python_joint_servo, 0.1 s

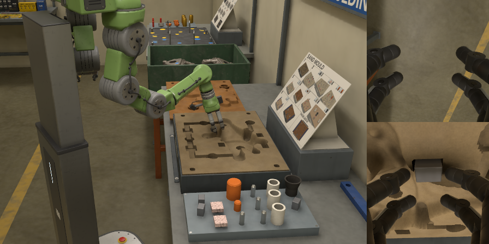R joints -15 -14 56 61 133 109 98, 535 -126 106, 26 -14 -95, 49 87 1, 38, tips 18 -27 146, 18 27 146, -18 23 146, -18 -23 146. L joints 72 -25 80 58 61 -149 -30, 201 561 195, 0 0 -100, -95 32 0, 63, tips 18 39 147, 18 -39 147, -18 -39 147, -18 39 147. Torso joints 793. Base. Camera -475 -1366 891, 50 75 -43, 83 -56 0
right.servo_j([-0.265, -0.251, 0.975, 1.069, 2.326, 1.905, 1.713])
right.gripper.move(0.038)
right.move_thumb(0.018, -0.027, 0.146)
right.move_index(0.018, 0.027, 0.146)
right.move_middle(-0.018, 0.023, 0.146)
right.move_ring(-0.018, -0.023, 0.146)
left.servo_j([1.251, -0.444, 1.404, 1.016, 1.060, -2.593, -0.517])
left.gripper.move(0.063)
left.move_thumb(0.018, 0.039, 0.147)
left.move_index(0.018, -0.039, 0.147)
left.move_middle(-0.018, -0.039, 0.147)
left.move_ring(-0.018, 0.039, 0.147)
torso.move(0.793)
base.move(0.000, 0.000, 0.000)

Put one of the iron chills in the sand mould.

right.gripper.move(0.037)
right.move_thumb(0.018, -0.027, 0.147)
right.move_middle(-0.018, 0.026, 0.147)
right.move_ring(-0.018, -0.027, 0.146)
left.move_index(0.018, -0.040, 0.147)
